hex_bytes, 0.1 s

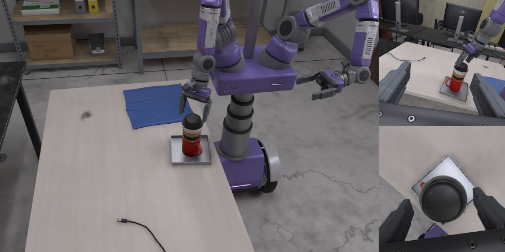R 54 874 1071, -14 95 -28, -89 0 45, 94. L 477 715 1060, -94 10 -33, -33 -1 94, 94. Camera 1084, 3 66 75, 100 -5 0

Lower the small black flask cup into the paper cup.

857802777800800800011800800800800800800000
